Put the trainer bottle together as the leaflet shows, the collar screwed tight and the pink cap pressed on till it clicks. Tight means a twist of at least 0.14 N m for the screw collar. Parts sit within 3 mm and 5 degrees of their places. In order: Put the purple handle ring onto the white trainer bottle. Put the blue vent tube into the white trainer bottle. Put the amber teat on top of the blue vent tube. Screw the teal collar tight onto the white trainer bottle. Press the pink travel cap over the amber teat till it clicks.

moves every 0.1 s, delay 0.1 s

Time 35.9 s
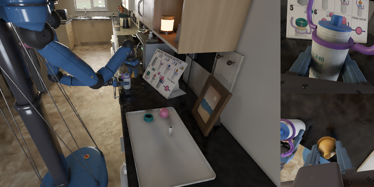C532 R488624521512598516581499442036e438600454 L477652548597509521521500402060e353618503

R475496545498491502500
R477498542498494502500
R482499533497496502500
R487499523495498503500
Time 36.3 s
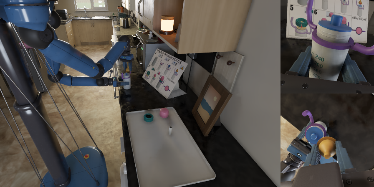C532 R477622541507599513589500454036e436590467 L477652548597509521522500402060e353618503

R493499511
hold
R500500499
hold
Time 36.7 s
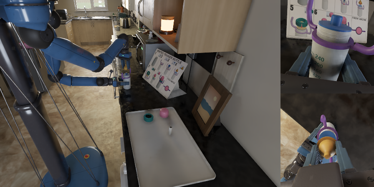C532 R473622547504600509590500456036e436585473 L477652548597509521521500402060e352618503

R500501500
R500508501
R499515501
R499516500
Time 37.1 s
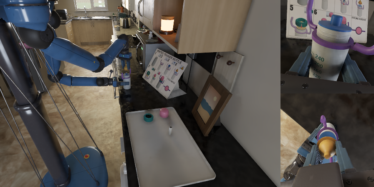C532 R473624547504600509590500455036e436585473 L477652548597509521521500402060e353618503

R499515499
R500513499
R500512500
R500511500
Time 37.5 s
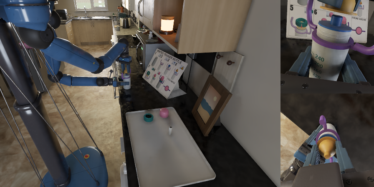C532 R473631547504600509590500455036e435586472 L477652548597509521521500402060e353618503

R500509500
hold
hold
hold
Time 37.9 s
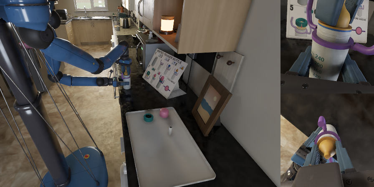C532 R473634547504600509590500455036e435587471 L477652548597509521521500402060e353618503

hold
R499500500500500500515
R499500500500500500514
hold
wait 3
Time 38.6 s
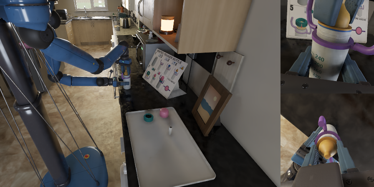C532 R473635547504600509590500455049e435587471 L477652548597509521521500402060e353618503

hold
hold
R501487500503500498500
R502474499506500497500
R507470487506500497500
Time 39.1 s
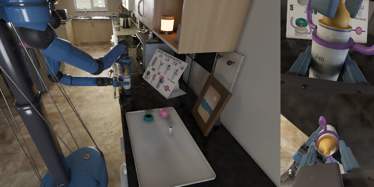C532 R473630548506599512590500456050e435588471 L477652548597509521521500402060e353618503

R512472473505498497500
R516482462503493496500
R519494455501487496500
R520503452500482496500
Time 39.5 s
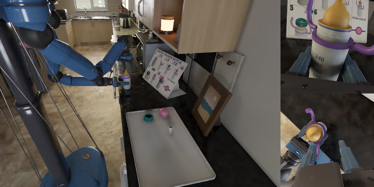C532 R479621535510598520593498462050e435595463 L477652548597509521521500402060e353618503

R520508452498479495534
R519513453496478496500
R519517454495478496500
R519519454495479496500
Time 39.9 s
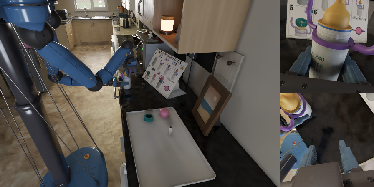C532 R488625514510597520599491493051e436603449 L477652548597509521521500402060e353618503

R518520454494479496500
R518520455494478496500
R518521455494478496500
R517521455493478497500
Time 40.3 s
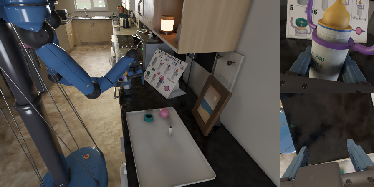C532 R496634494510598516595486527084e436609438 L477652548597509521521500402060e353618503

R517520455493478498500
R518519455493478499500
R518519454493479500500
R518517454493479500500
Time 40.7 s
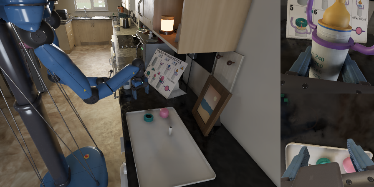C532 R504643474508599509580488559084e436611430 L477652548597509521521500402060e353618503

R518516454494478500500
R517516456495481501500
R515514458496485501500
R512510467497490503500
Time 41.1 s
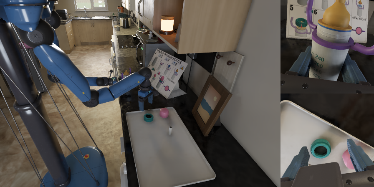C532 R512650454505600503559495580084e438612423 L477652548597509521521500402060e352618503

R507507477497495505500
R504503489498499503500
hold
hold
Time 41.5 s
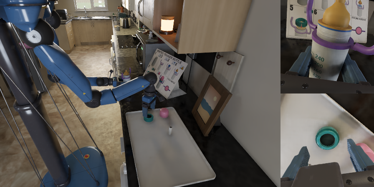C532 R516653446500600500554500584084e441611421 L477652548597509521521500402060e352618503

hold
hold
hold
R499508500
R499516499
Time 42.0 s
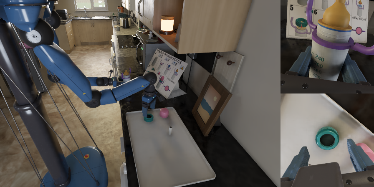C532 R515653446500600500554500584084e441611421 L477652548597509521521500402060e353618503

R499520499
R500520500500500500488
R500517500
R500511500
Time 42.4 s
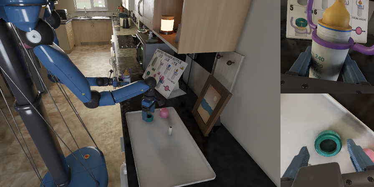C532 R515661446500600500554500584084e440611421 L477652548597509521521500402060e353618503

R500505500
R500501500
hold
R499500500500500500479
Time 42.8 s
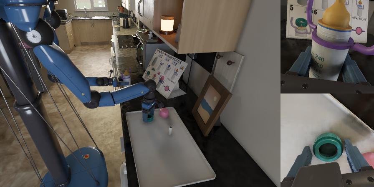C532 R515664446500600500554500584072e440611421 L477652548597509521521500402060e353618503

hold
hold
hold
R500498500
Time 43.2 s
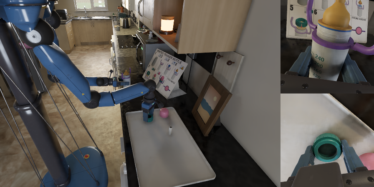C532 R515664446500600500554500584060e440612421 L477652548597509521521500402060e353618503

R500492500
R500485500
R500479500
R500476500
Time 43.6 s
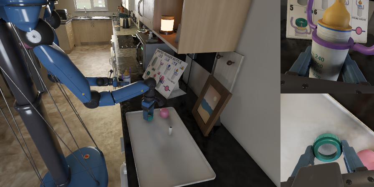C532 R515660446500600500554500584060e440611421 L477652548597509521521500402060e353618503

R500479500
R500486500
R500493500
hold
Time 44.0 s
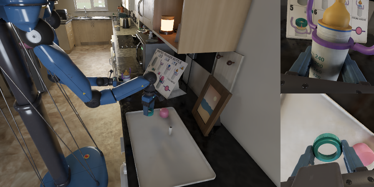C532 R515652446500600500554500584060e441611421 L477652548597509521521500402060e353618503

hold
R497495511502499496500
R493490524503497492500
R487485535502491492500
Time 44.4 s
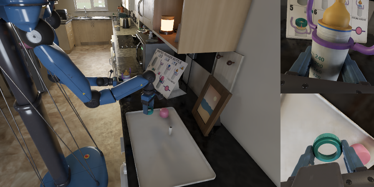C532 R514650449504600502553496585060e440611421 L477652548597509521521500402060e353618503

R484482542502485495500
R483481545502482496500
R483481546502480496500
R483482546501479496500
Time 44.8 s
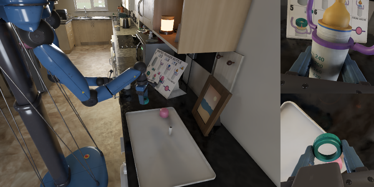C532 R507643468512599506531490594060e435612426 L477652548597509521521500402060e353618503

R483481547501479496500
R482481547502480496500
R482480546502480496500
R482481546501479497500
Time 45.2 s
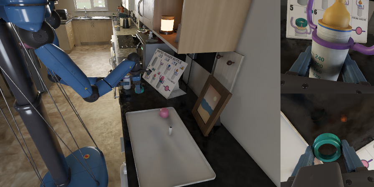C532 R499634488515598512499488599060e435611433 L477652548597509521521500402060e353618503

R482481546500479497500
R482481546500480497500
R482482546500480497500
R481484547499480498500
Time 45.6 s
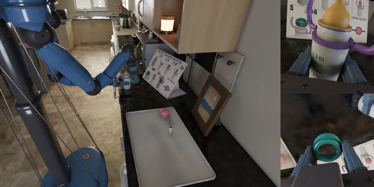C532 R491626509515597517468489594060e435607444 L477652548597509521521500402060e353618503

R480486547498480499500
R480490547497480500500
R480493547496480501500
R480496545492483503500
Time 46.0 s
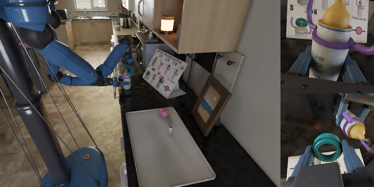C532 R482621530511598517440493580060e436599457 L477652548597509521522500402060e353618503

R480498541489487506500
R484498532489491506500
R489499522492495505500
R495499510496498503500
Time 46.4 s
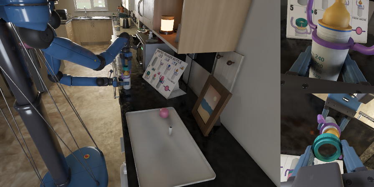C532 R474620546501600502427500568060e438582474 L477652548597509521521500402060e352618503

hold
hold
hold
hold
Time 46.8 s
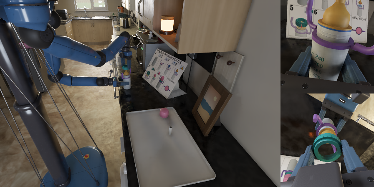C532 R473620547500600500426500567060e438578477 L477652548597509521521500402060e353618503

hold
R499509500
R499518499
R500522499
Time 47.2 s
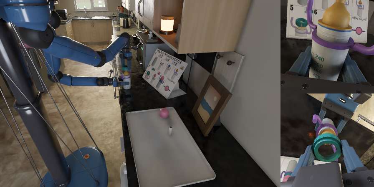C532 R473623547500600500426500568060e438578477 L477652548597509521521500402060e353618503

R500521499
R500517499
R500513500
R500510500
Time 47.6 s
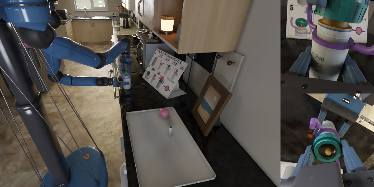C532 R473631547500600500426500568060e438580476 L477652548597509521521500402060e353618503

R499508500
R500507500
R500505500
R500506499
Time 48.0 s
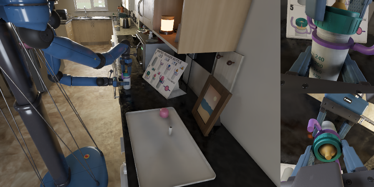C532 R473634547500600501426499568060e438580476 L477652548597509521521500402060e353618503

R500502500
hold
hold
R500501500500515500500
R500501500500531500500
